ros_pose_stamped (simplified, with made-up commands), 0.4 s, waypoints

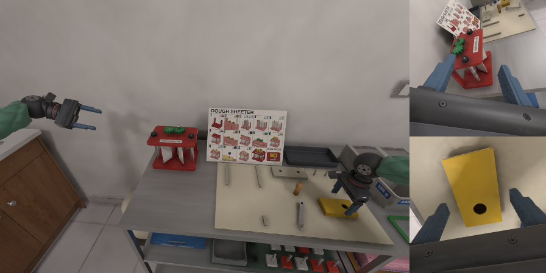R 456 -660 924, 0 1 -100, 96 -28 0, 91. L 854 298 1198, -11 -94 -31, -79 27 -55, 65. Base. Camera 147 -20 1565, 79 -16 -59, -20 -98 0
right_pose: {position: {x: 0.4558, y: -0.6600, z: 0.9236}, orientation: {x: -0.799, y: -0.601, z: -0.002, w: 0.002}}
right_gripper: {position: 0.0915}
left_pose: {position: {x: 0.8537, y: 0.2981, z: 1.1977}, orientation: {x: 0.330, y: -0.739, z: 0.505, w: 0.302}}
left_gripper: {position: 0.0653}
base: {forward: 0.0000, left: 0.0000, turn_left: 0.000}

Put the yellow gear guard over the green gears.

right_pose: {position: {x: 0.4554, y: -0.6588, z: 0.8885}, orientation: {x: -0.802, y: -0.597, z: -0.001, w: -0.003}}
left_pose: {position: {x: 0.8533, y: 0.2984, z: 1.1981}, orientation: {x: 0.329, y: -0.738, z: 0.506, w: 0.302}}
base: {forward: 0.0000, left: 0.0000, turn_left: 0.001}
